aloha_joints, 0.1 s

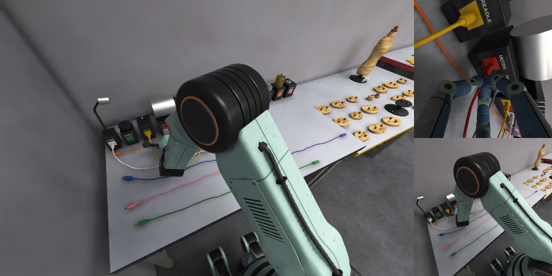R joints -25 30 118 39 -52 30, 587 161 46, 92 -9 -39, 18 -78 60, 1, tips 0 -8 146, 7 4 147, -7 5 147. Torso joints 165. Base. Camera 53 181 593, 62 -24 -75, -37 -93 0
[-0.435, 0.530, 2.053, 0.681, -0.900, 0.531, 0.01, 0.000, -0.008, 0.146, 0.007, 0.004, 0.147, -0.007, 0.005, 0.147, 0.165, 0.000, 0.000, 0.000]

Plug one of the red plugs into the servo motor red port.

[-0.430, 0.530, 2.046, 0.678, -0.893, 0.529, 0.00, 0.000, -0.001, 0.142, 0.007, 0.004, 0.147, -0.002, 0.001, 0.144, 0.165, 0.000, 0.000, 0.000]
